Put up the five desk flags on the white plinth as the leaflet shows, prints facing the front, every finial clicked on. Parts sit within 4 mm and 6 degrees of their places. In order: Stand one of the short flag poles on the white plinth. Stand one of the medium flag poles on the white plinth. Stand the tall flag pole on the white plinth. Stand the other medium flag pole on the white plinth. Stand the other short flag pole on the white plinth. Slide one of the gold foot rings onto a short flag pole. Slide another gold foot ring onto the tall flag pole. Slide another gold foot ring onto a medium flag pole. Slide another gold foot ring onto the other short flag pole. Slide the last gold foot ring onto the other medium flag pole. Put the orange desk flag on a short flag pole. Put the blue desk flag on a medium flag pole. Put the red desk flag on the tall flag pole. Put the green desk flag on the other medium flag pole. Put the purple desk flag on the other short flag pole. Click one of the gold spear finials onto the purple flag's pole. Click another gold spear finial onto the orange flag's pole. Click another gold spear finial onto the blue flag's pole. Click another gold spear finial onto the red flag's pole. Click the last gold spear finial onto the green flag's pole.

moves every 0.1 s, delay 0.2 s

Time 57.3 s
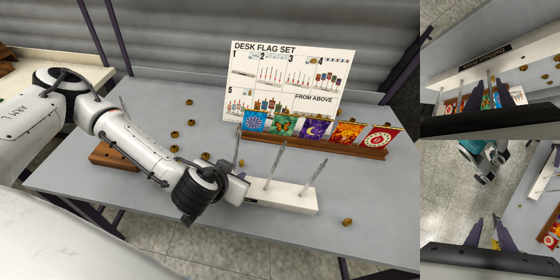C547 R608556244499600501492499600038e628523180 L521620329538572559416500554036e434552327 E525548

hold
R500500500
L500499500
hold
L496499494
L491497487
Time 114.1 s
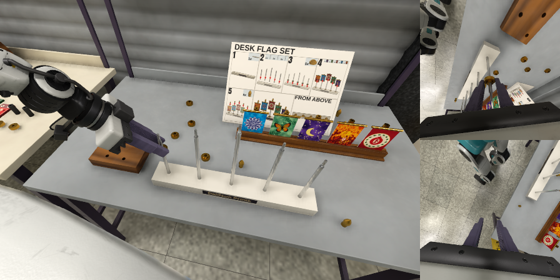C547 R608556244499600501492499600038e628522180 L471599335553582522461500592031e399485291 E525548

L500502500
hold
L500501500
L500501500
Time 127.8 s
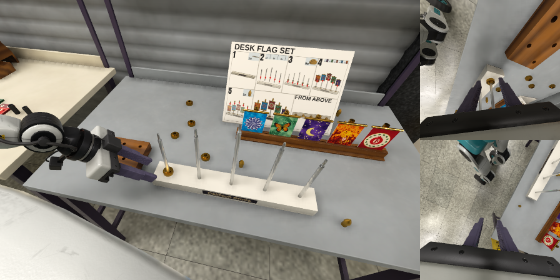C547 R608556244499600501492499600038e628522180 L460619331553582522462500592051e372525277 E525548

hold
L494497506
L488493512
L481491517
L476490521
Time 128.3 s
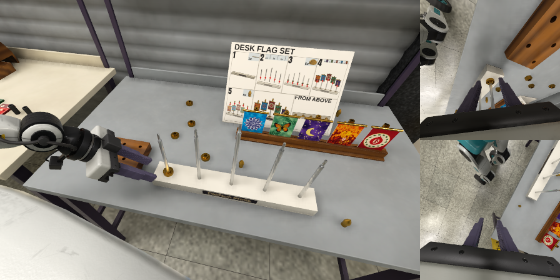C547 R608556244499600501492499600038e628522180 L459618332553582522461500592051e372525277 E525548

L475488523e498502493
L475488523
L476489521
L480490519
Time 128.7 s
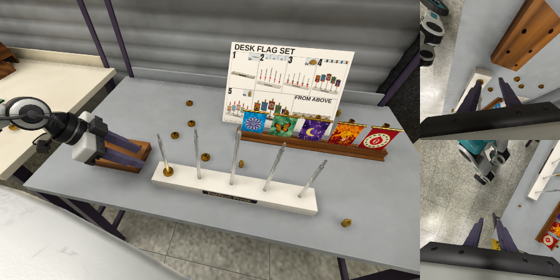C547 R608556244499600501492499600038e628522180 L449614340553582522462500592051e371524274 E525548

L486493514
L491496509
L495498505
hold
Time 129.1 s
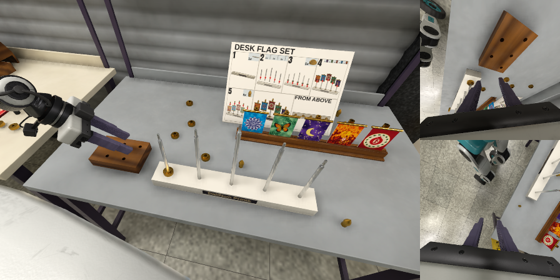C547 R608556244499600501492499600038e628522180 L441609348553582522462501592051e371525273 E525548

hold
hold
L501500500501501500500
L505498503502501498500
L511495506503502496500
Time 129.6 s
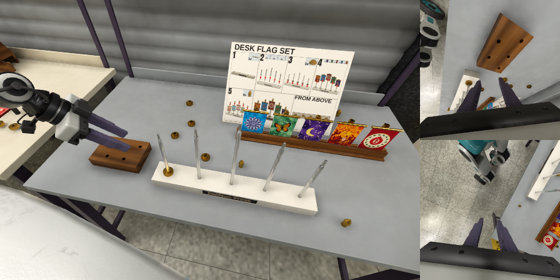C547 R608556244499600501492499600038e628522180 L440609350553582522462500592051e371525274 E525548

L517492510505503495500
L522490514508504494500
L526487517510504492500
L529483520512503491500
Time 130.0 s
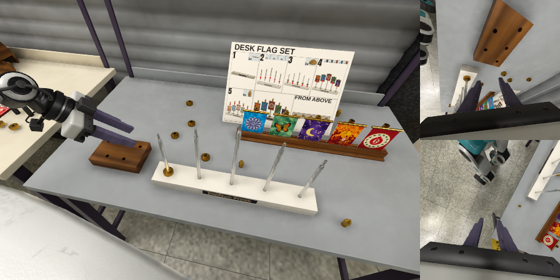C547 R608556244499600501492499600038e628522180 L445606353559577525465496594051e371526275 E525548

L531480523514503490500
L532478526515502490500
L530477529517500491500
L528476532518498492500
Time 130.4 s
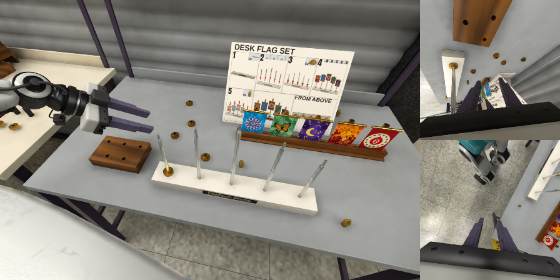C547 R608556244499600501492499600038e628522180 L459598363570562535469483593051e372530279 E525548

L524476534518496493500
L520479535517494495500
L515484536516491497500
L510490536515489500500
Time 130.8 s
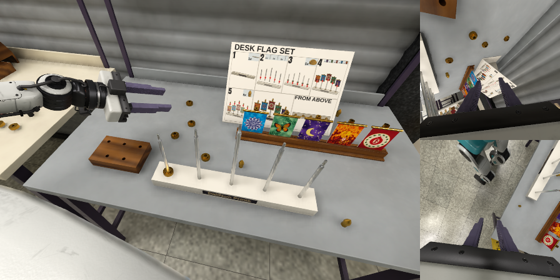C547 R608556244499600501492499600038e628522180 L470588377575542552462463585051e375534286 E525548

L505497534512488504500e512514518
L501506531509488508500e513516517
L498518527505487512500e514516518
L496527520500487515500e515515517
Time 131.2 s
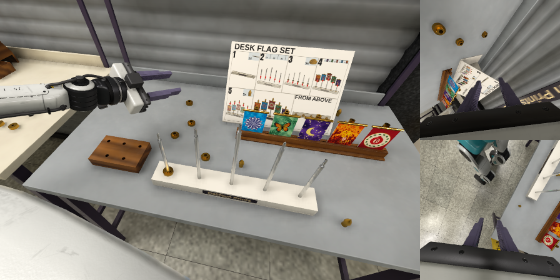C547 R608555244499600501492499600038e628522180 L474584392564531570451446569051e380538294 E525548

L493535512496489517500e515514516
L490542503491492518500e514513514
L488542498486494517500e512512511
L486540493483496513500e510509508
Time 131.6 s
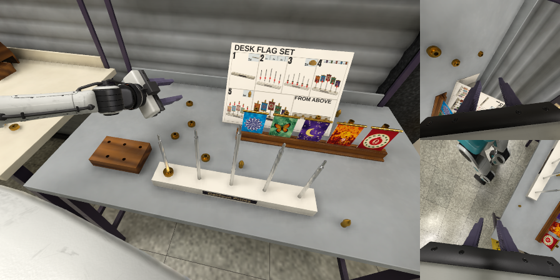C547 R608556244499600501492499600038e628522180 L472599400542546579454436562051e386546302 E525548

L486534491482497507500e507507505
L487527491483497502500e504505503
L490521490483498499500e502504502
L493516488484499498500e502503501
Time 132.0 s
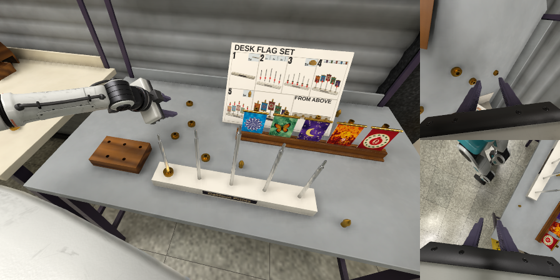C547 R608556244499600501492499600038e628522180 L466615397529570566460446574051e391550306 E525548

L498512487485500496500e502503501
L501510486486501494500e502503501
L504506487487502494500e502503501
L506502488488502493500e502502501
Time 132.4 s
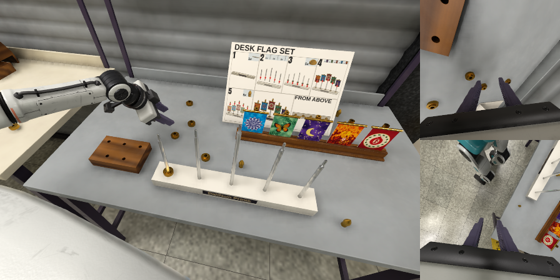C547 R608556244499600501492499600038e628522180 L464622392531582548457467584051e391551306 E525548

L508500488490502493500e502503501
L508498490492503493500
L508497491493503493500
L508496493495502493500
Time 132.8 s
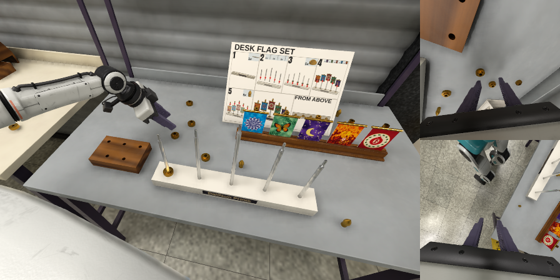C547 R608556244499600501492499600038e628522180 L466623386541585532458487590051e392553306 E525548

L507496494496502494500
L505496496497502496500
L504497497497501497500
hold
